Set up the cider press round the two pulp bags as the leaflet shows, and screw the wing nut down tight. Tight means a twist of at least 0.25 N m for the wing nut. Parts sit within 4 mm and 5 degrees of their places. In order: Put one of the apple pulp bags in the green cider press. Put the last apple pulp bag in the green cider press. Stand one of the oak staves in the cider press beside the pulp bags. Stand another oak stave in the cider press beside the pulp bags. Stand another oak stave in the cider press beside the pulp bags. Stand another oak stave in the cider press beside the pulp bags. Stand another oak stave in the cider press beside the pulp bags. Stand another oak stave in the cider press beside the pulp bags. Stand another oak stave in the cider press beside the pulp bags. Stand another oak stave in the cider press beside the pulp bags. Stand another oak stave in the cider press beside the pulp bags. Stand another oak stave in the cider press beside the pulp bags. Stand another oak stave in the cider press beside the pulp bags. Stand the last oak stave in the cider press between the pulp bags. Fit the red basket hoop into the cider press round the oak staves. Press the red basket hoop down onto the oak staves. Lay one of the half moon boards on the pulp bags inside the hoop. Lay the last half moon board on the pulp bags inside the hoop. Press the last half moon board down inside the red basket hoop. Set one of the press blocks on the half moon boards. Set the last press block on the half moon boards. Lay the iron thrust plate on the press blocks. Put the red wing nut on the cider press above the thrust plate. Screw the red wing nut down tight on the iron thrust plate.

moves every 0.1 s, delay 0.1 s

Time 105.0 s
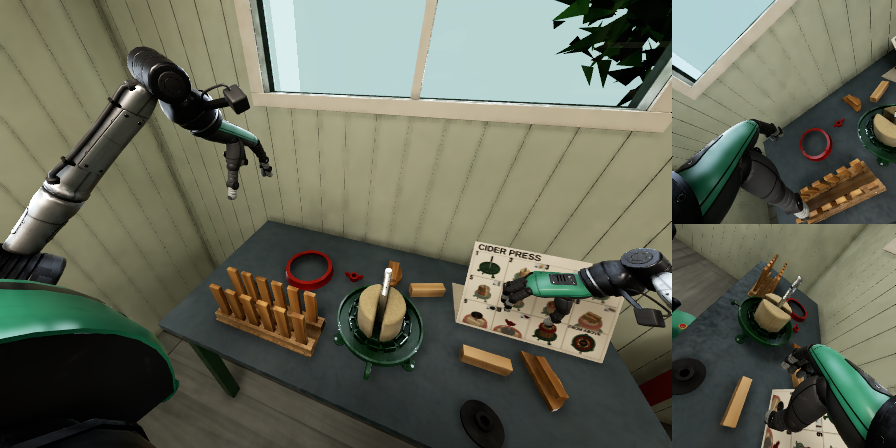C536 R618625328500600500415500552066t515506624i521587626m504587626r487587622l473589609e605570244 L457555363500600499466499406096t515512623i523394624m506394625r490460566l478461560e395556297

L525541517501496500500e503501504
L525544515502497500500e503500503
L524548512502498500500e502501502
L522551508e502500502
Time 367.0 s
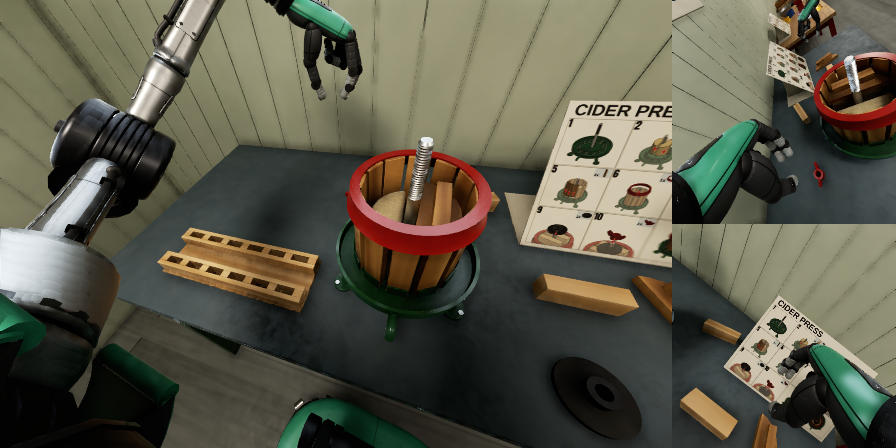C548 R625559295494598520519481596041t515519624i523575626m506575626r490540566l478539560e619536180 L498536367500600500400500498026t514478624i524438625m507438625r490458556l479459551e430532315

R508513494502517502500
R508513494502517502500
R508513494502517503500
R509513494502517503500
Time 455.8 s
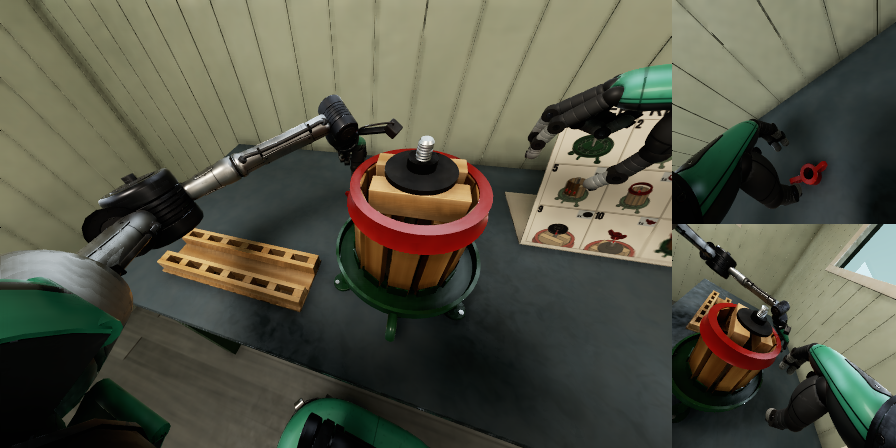C548 R571547312477595521430469564061t515509624i524584626m506585626r490540566l479539560e620542214 L508594379500600500478500402058t515490624i524417625m506417625r490460566l479461560e429553312

hold
hold
L500506498
L501513498
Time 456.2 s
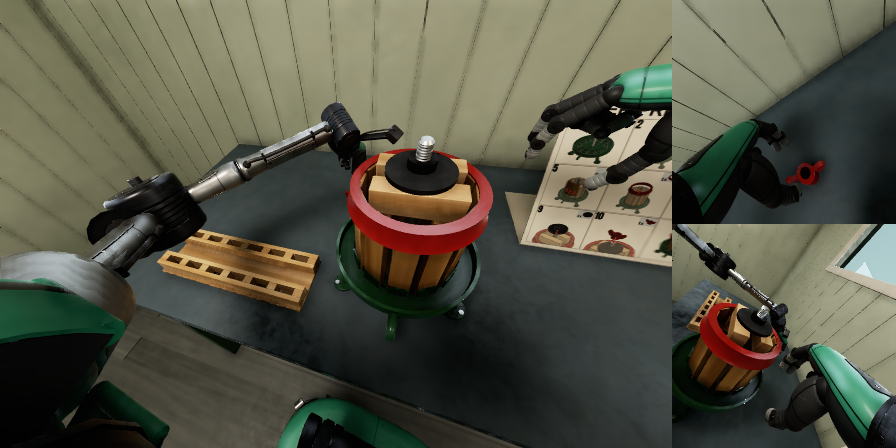C548 R571547312477595521430469564061t515509624i524584626m506585626r490540566l479539560e620542214 L508597379500600499480500402058t515490624i524417625m506417625r490460566l479461560e429554312

L500519497
L500522497
L500520496e499505499
L500517496
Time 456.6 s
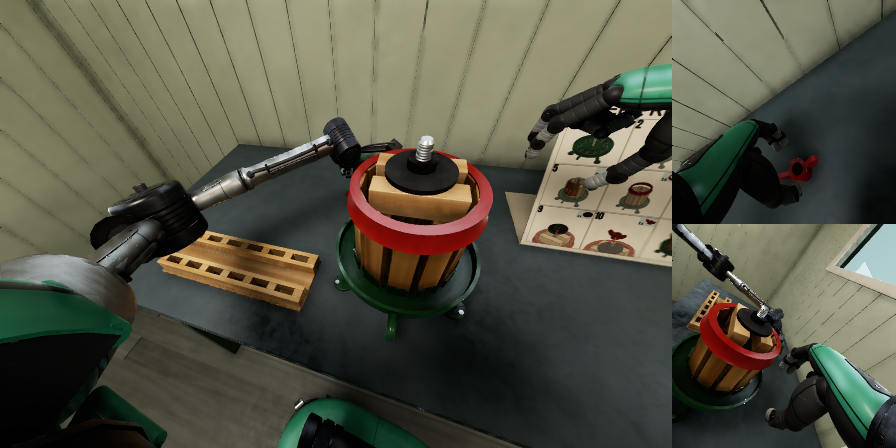C548 R571547312477595521430469564061t515509624i524584626m506585626r490540566l479539560e620542214 L508604378500600499480500402058t515490624i524417625m506417625r490460566l479461560e429557311

L500512498
L501508499
L501505500
L500504500
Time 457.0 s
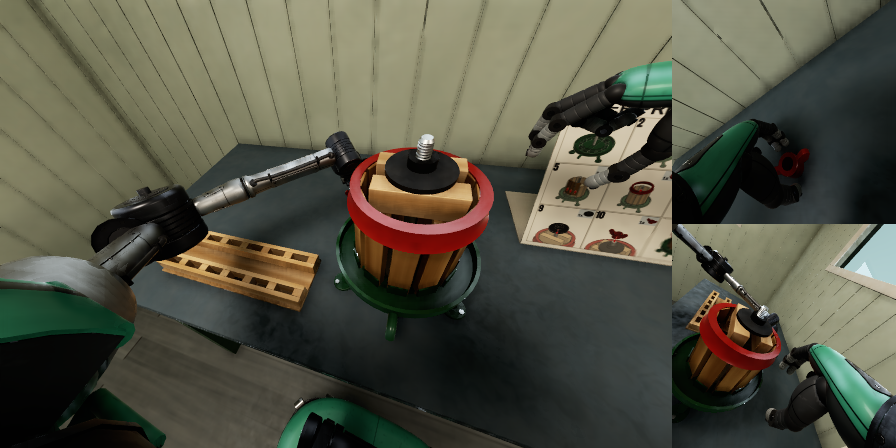C548 R571546312477595521430469564061t515509624i524584626m506585626r490540566l479539560e620541214 L508610377500600499480500402058t515490624i524417625m506417625r490460566l479461560e429558310

hold
hold
hold
Lt500494500i500506500m500505500
hold
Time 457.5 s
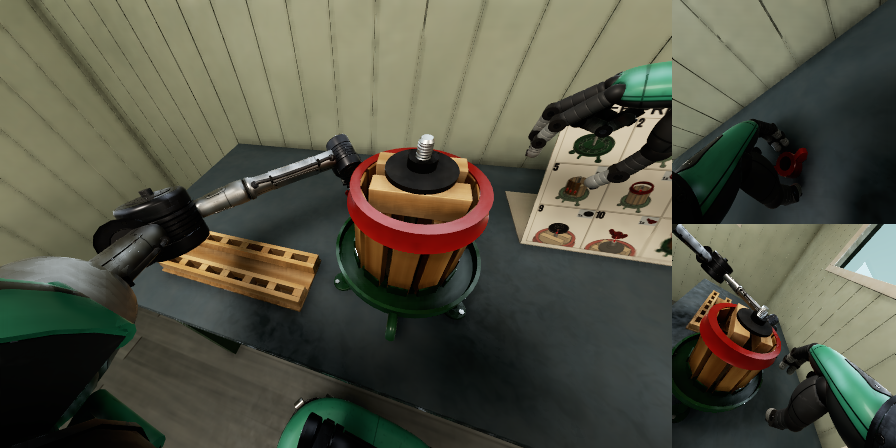C548 R571547312477595521430469564061t515509624i524584626m506585626r490540566l479539560e620542214 L508611377500600500480500402058t515490624i524417625m506417625r490460566l479461560e429559310

L500500500m500505500
Lt500496500i500505500m500505500
Lt500496500i500505500m500505500
Li500505500m500505500
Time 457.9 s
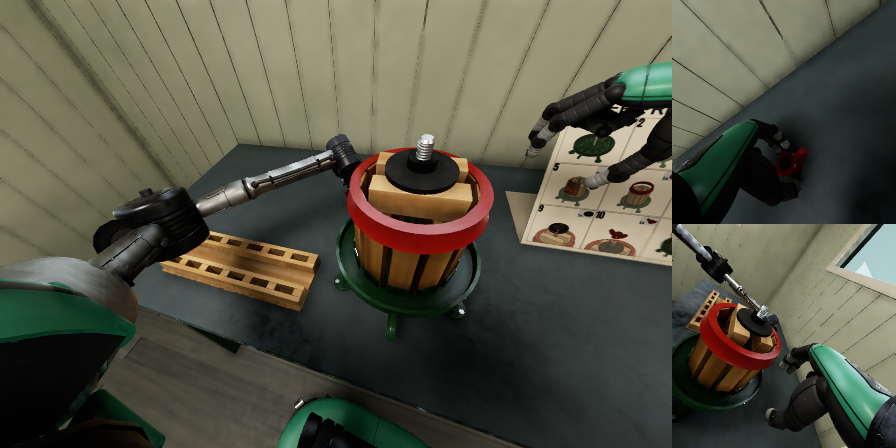C548 R571547312477595521430469564061t515509624i524584626m506585626r490540566l479539560e620542214 L508611377500600500480500402046t515484624i524423625m506423625r490460566l479461560e429559310

Lt500497500i500504500m500505500
Lt500496500i500504500m500505500
Li500504500m500505500
Lt500496500i500504500m500505500
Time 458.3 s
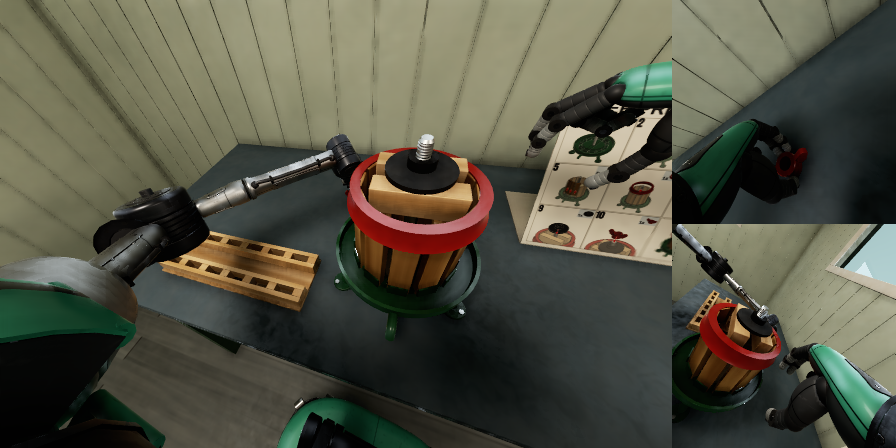C548 R571547312477595521430469564061t515509624i524584626m506585626r490540566l479539560e620542214 L508611377500600500480500402035t515480624i524430625m506430625r490460566l479461560e429559310

Lt500496500i500504500m500505500
Lt500499500i499500500m500501500
Lt501489498i499504499m500504498r500500498l500500499
Lt502479494i498509497m500509496r500500497l501500497
Lt502472491i498513496m500513494r500500497
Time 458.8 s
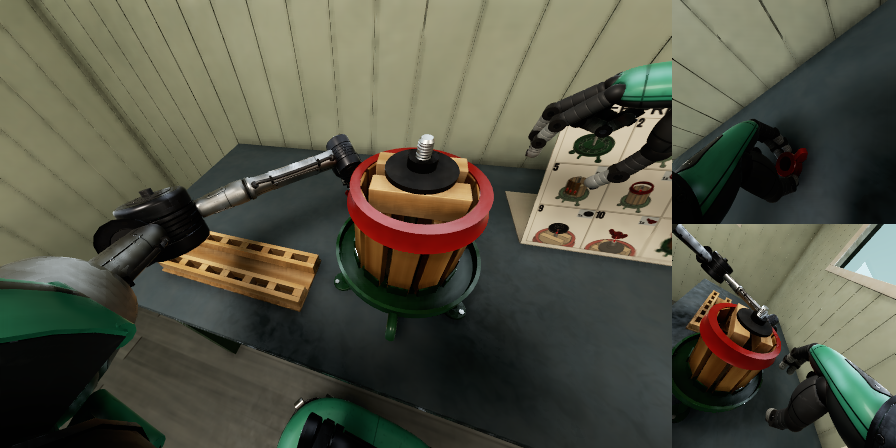C548 R571547312477595521430469564061t515509624i524584626m506585626r490540566l479539560e620542214 L508611377500600499480500402029t515477624i524432625m506433625r490460565l478461559e429559310

Li498513496r500500497l501499497
Lt502473492i498515496m499514495r500500497
Lr500500497l500500498
Lr500500497l500500498
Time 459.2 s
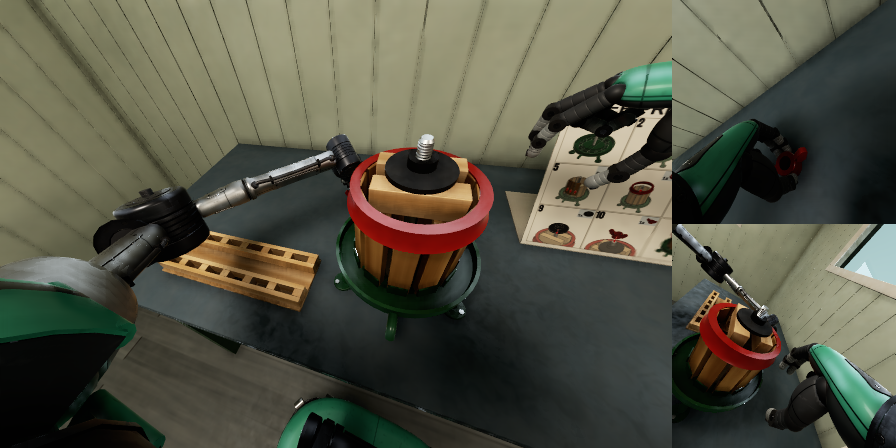C548 R571547312477595521430469564061t515509624i524584626m506585626r490540566l479539560e620542214 L508611377500600500480500402027t515476624i523433625m506434625r490460561l479460555e429559310

hold
Lt502473491r500499497l500499498
L500498500
L500494500
L500489501r500499499l500499498
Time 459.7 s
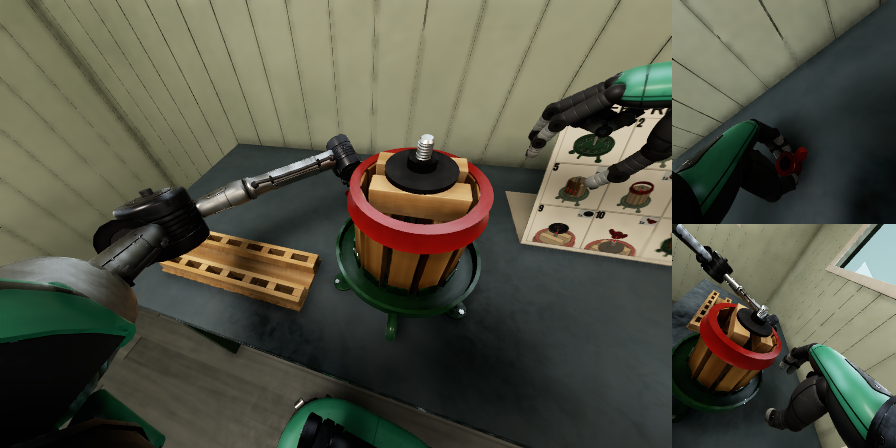C548 R571547312477595521430469564061t515509624i524584626m506585626r490540566l479539560e620542214 L508611377500600499480500402027t515476624i523433625m505434625r490459558l479459553e429559310

L499485503
L498480504
L498475505r499499499
L499479503
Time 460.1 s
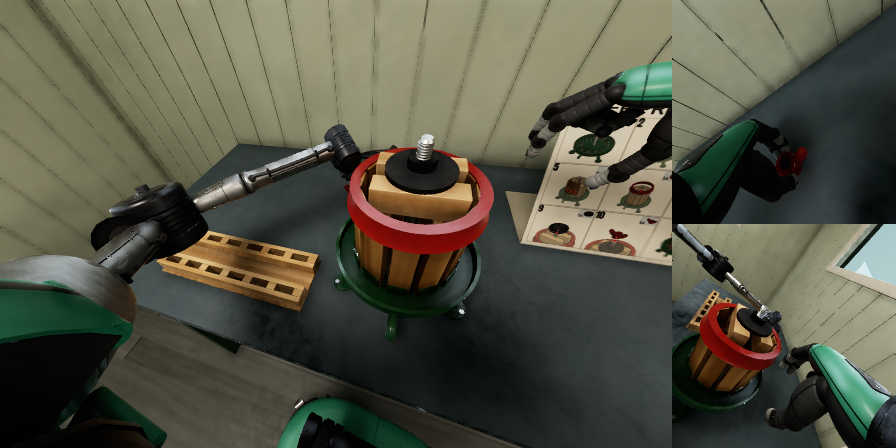C548 R571547312477595521430469564061t515509624i524584626m506585626r490540566l479539560e620542214 L508605379500600500480500402027t515476624i523433625m505434625r490458557l479458551e429557311

L500490501
hold
hold
L500487501
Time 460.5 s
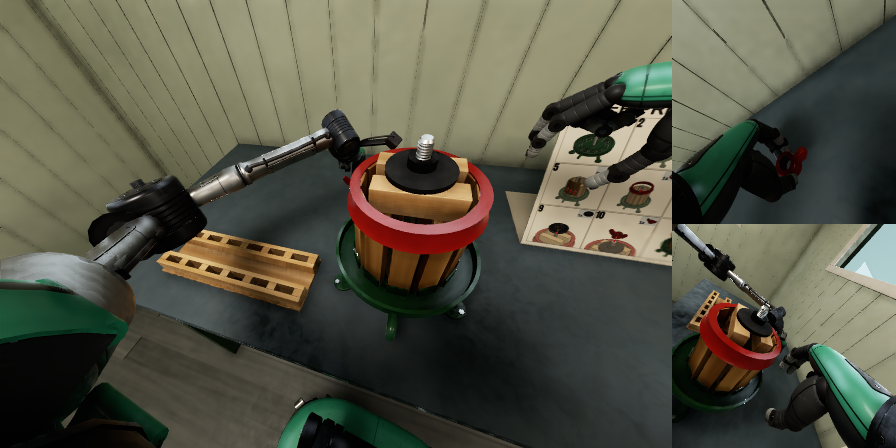C548 R571547312477595521430469564061t515509624i524584626m506585626r490540566l479539560e620542214 L508600379500600499480500402027t515476624i523433625m505434625r490458556l478458551e429555311

L499475503
L499464504e501484505
L499459504
L498456503
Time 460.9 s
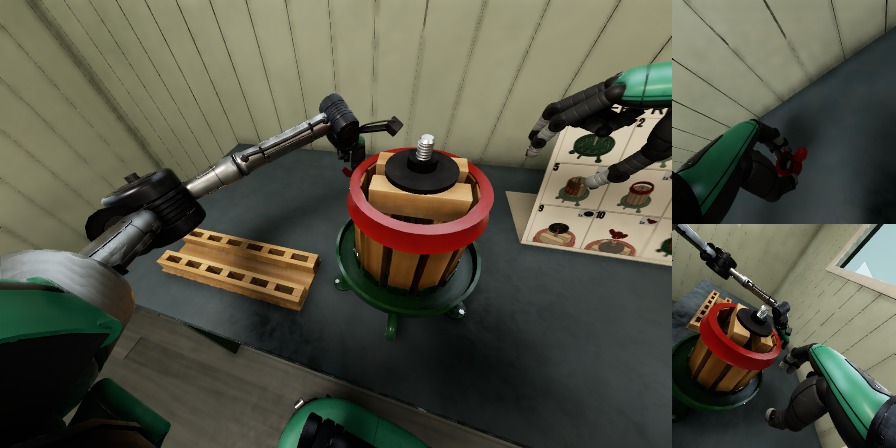C548 R571547312477595521430469564061t515509624i524584626m506585626r490540566l479539560e620542214 L508591381500600500480500402027t515476624i523433625m505434625r490458556l478458551e429552312

L498457502
L499456498500498500500
L502457492500496500500
L504458487500495500500e506482504
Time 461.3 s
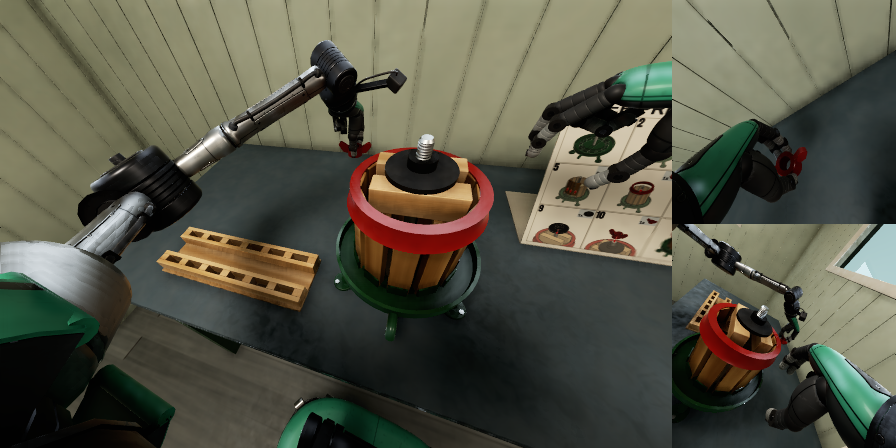C548 R571547312477595521430469564061t515509624i524584626m506585626r490540566l479539560e620542214 L507572381501600500481500402027t515476624i523433625m505434625r490458556l478458551e431545314

L505459483499495501500
L505459480499495501500
L505460480500495500500
L505460481500494500500t501473492
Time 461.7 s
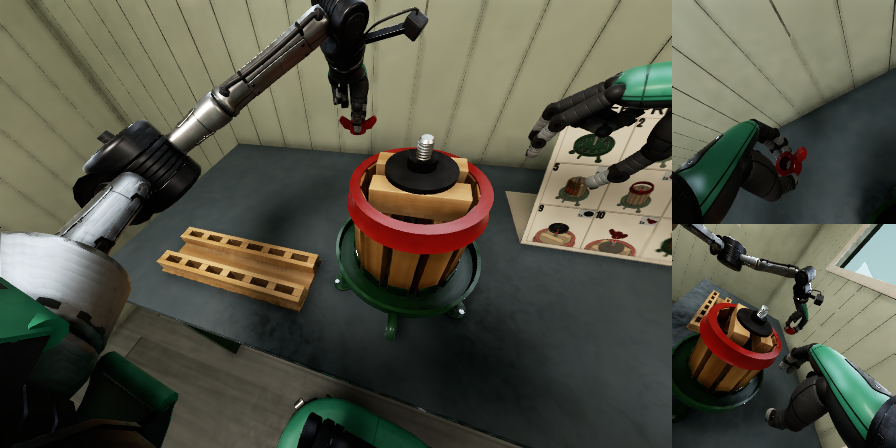C548 R571547312477595521430469564061t515509624i524584626m506585626r490540566l479539560e620542214 L509554374500600499489499401027t515476624i524433625m505434625r490458556l478458551e434538316

L507462481499494500500
L507465480499493500500e514481502
L507470476500491500500e511477500
L509477470500488500500e509474499
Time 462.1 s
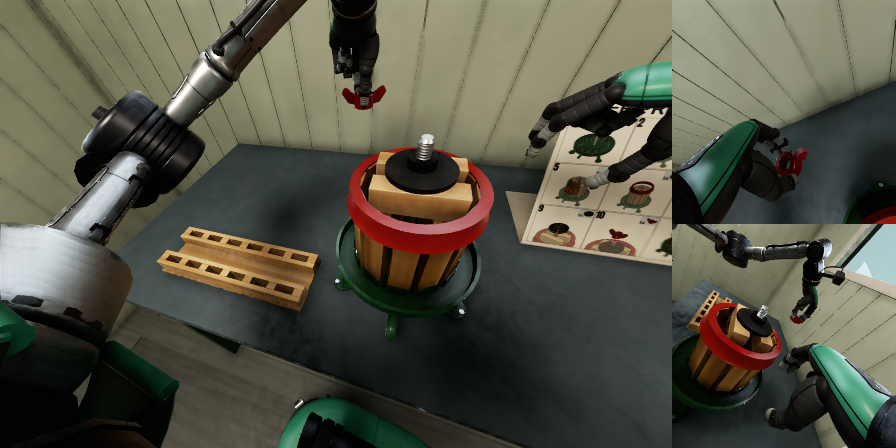C548 R571546312477595521430469564061t515509624i524584626m506585626r490540566l479539560e620541214 L511538366501600499498499400027t514476624i524433625m505434625r490458556l478458551e439530317

L511482464500486500500e509472498
L512488461499485500500e509466495
L513488461499485500500e507454490
L513489460499484500500e509447484
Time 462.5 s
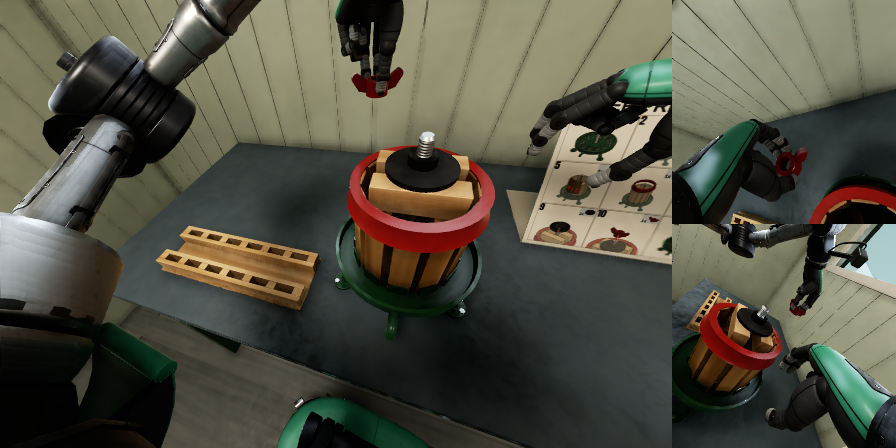C548 R571546311477595521430469564061t515509624i524584626m506585626r490540566l479539560e620541214 L516530351501600499518499402027t514476624i524433625m505434625r490458556l478458551e443518315

L512492458499483501500e513451481
L511491460499483500500e516455479
L511491462499484500500e516459477
L510494466499487500500e517468479
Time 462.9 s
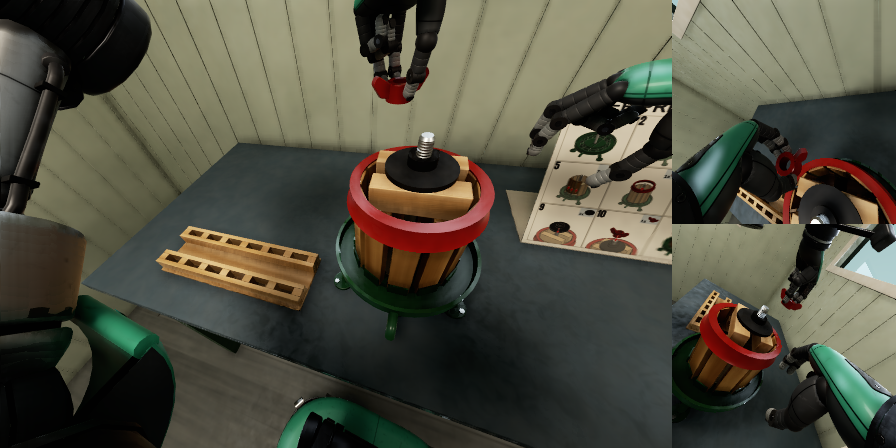C548 R571546311477595521430469564061t515509624i524584626m506585626r490540566l479539560e620541214 L521527333501600499542499409027t514476624i524433625m505434625r490458556l478458551e448496308

L509499471500490500500e516479483
L508505478500493500500e512485487
L506510484499495500500e509488490
L504508489499497500500e506491492
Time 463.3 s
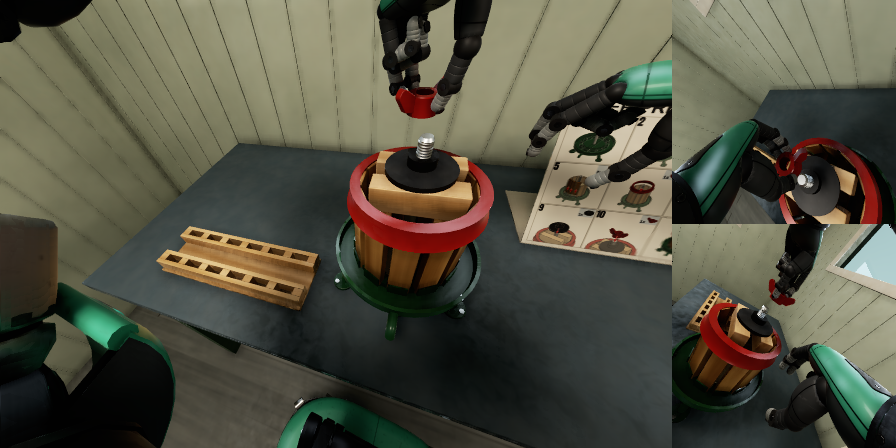C548 R571546312477595521430469564061t515509624i524584626m506585626r490540566l479539560e620541214 L525527321501600500557499418027t514476624i524433625m505434625r490458556l478458551e454486300

L502505492
L501502496500499500500
hold
L500499500499500500500e500497498
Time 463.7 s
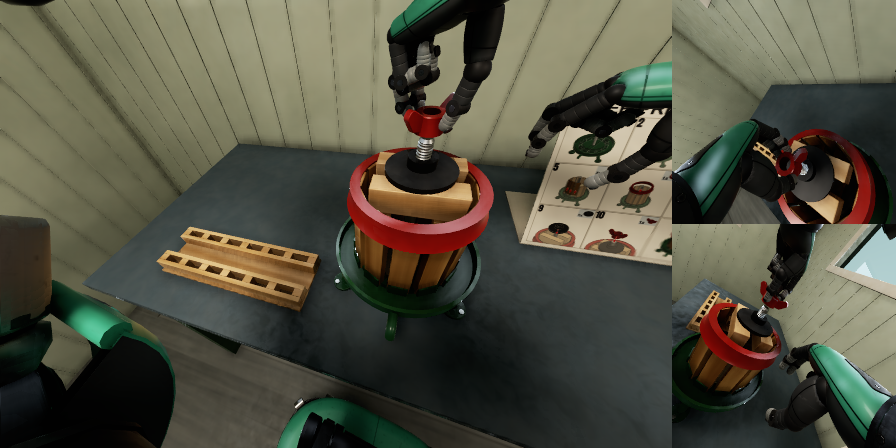C548 R571547312477595521430469564061t515509624i524584626m506585626r490540566l479539560e620542214 L526530317501600500559499420027t514476624i524433625m505434625r490458556l478458551e456484298

hold
hold
hold
hold
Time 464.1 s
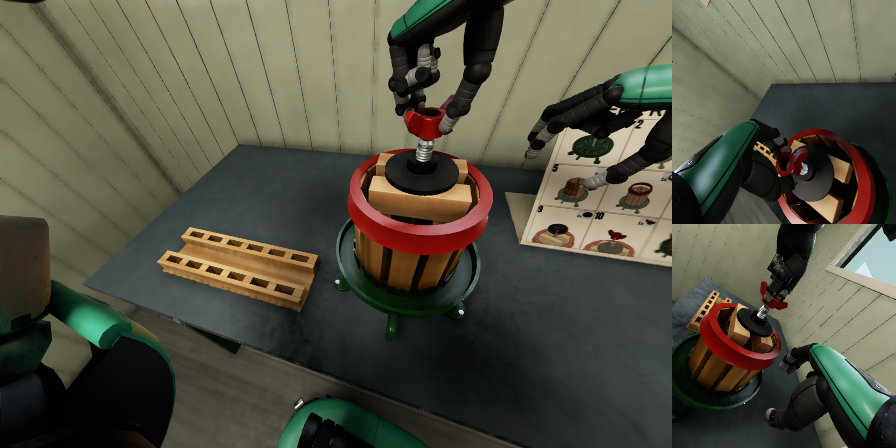C548 R571547312477595521430469564061t515509624i524584626m506585626r490540566l479539560e620542214 L526530317501600499559498420027t514476624i524433625m505434625r490458556l478458551e456483298

L500500500501500500500
L500501500502500501500e502496496
L501501500502500501500
L501501500t503473491m501512495e502494494
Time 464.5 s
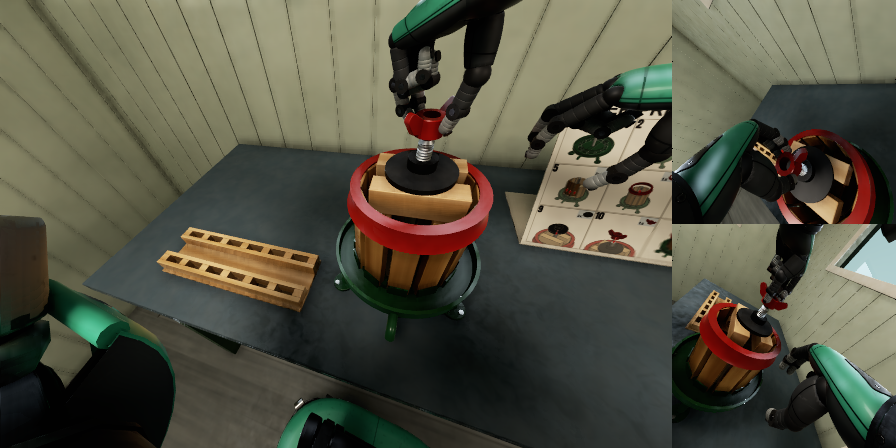C548 R571547312477595521430469564061t515509624i524584626m506585626r490540566l479539560e620542214 L526531318500600501559500420027t514476624i524433625m505434625r490458556l478458551e456483297

L500502501
L500501500
L500501500
L500502500
